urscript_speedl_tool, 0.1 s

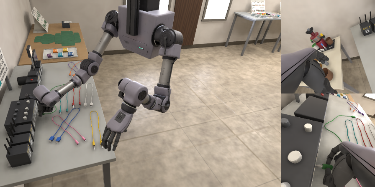R -582 868 941, -25 92 -31, -1 32 95, 1, tips 15 34 108, 22 55 109, 5 45 63, -12 43 56, -28 40 51. L -69 635 575, 0 100 0, 67 0 74, 96, tips 15 12 123, 26 -106 124, 5 -106 125, -16 -106 122, -40 -102 103. Base. Camera 897, 4 57 82, 100 -6 0

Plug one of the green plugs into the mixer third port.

speedl(in_tool([0.008, -0.004, 0.000, 0.00, 0.00, 0.00]), a=5) # right
rq_move(255) # right
set_thumb([0.000, 0.000, 0.000]) # right
set_index([0.000, 0.000, 0.000]) # right
set_middle([0.000, 0.000, 0.000]) # right
set_ring([0.000, 0.000, 0.000]) # right
set_little([0.000, 0.000, 0.000]) # right
speedl(in_tool([0.000, 0.000, 0.000, 0.00, 0.00, 0.00]), a=5) # left
rq_move(0) # left
set_thumb([0.000, 0.000, 0.000]) # left
set_index([0.000, 0.000, 0.000]) # left
set_middle([0.000, 0.000, 0.000]) # left
set_ring([0.000, 0.000, 0.000]) # left
set_little([0.000, 0.000, 0.000]) # left
set_base([0.000, 0.000, 0.00])
